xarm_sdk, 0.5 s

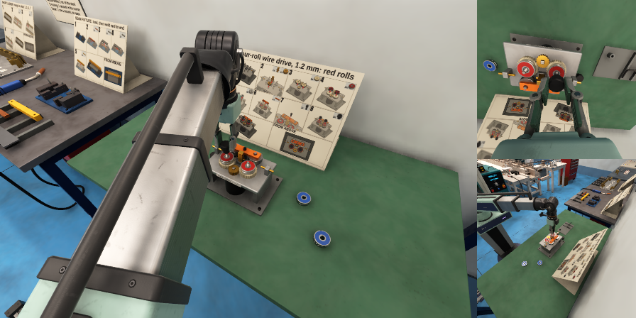R 685 255 163, 0 0 -100, -17 98 0, 27. Base. Camera 343 -3 546, 58 37 -72, 52 -85 -2
arm.set_servo_cartesian([684.8, 254.7, 162.9, 179.8, 0.0, -170.1])
arm.set_gripper_position(243)
base.move(0.0, 0.0, 0.0)

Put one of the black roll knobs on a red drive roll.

arm.set_servo_cartesian([685.0, 254.7, 147.7, 179.8, 0.0, -170.2])
arm.set_gripper_position(203)
base.move(0.0, -0.1, 0.0)
